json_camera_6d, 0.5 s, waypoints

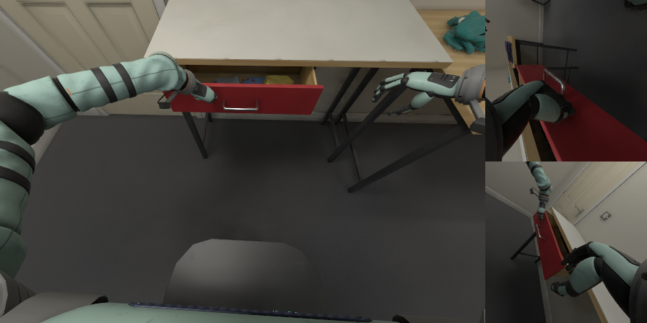R 339 -136 424, -19 24 95, -69 -73 5, 34, tips 12 16 104, 18 63 105, 3 63 105. L -125 -218 624, -11 -17 98, -97 -21 -14, 0, tips 11 -43 102, 18 -38 104, 3 -42 104. Base. Head 3 50. Camera 1244, -1 -44 -90
{"right": {"position": [0.339, -0.136, 0.424], "rotation": [-0.704, 0.644, -0.300, -0.686, -0.726, 0.049], "gripper": 0.034, "thumb": [0.012, 0.016, 0.104], "index": [0.018, 0.063, 0.105], "middle": [0.003, 0.063, 0.105]}, "left": {"position": [-0.125, -0.218, 0.624], "rotation": [-0.226, 0.964, 0.141, -0.968, -0.206, -0.141], "gripper": 0.000, "thumb": [0.011, -0.043, 0.102], "index": [0.018, -0.038, 0.104], "middle": [0.003, -0.042, 0.104]}, "base": [0.000, 0.000, 0.000], "head": [0.051, 0.872]}

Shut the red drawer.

{"right": {"position": [0.339, -0.136, 0.424], "rotation": [-0.703, 0.644, -0.301, -0.686, -0.726, 0.049], "gripper": 0.034, "thumb": [0.013, 0.017, 0.105], "index": [0.018, 0.062, 0.105], "middle": [0.003, 0.062, 0.105]}, "left": {"position": [-0.122, -0.278, 0.653], "rotation": [-0.224, 0.949, 0.221, -0.969, -0.194, -0.151], "gripper": 0.000, "thumb": [0.017, -0.069, 0.084], "index": [0.015, -0.020, 0.092], "middle": [0.004, -0.032, 0.098]}, "base": [0.000, 0.000, 0.000], "head": [0.051, 0.872]}
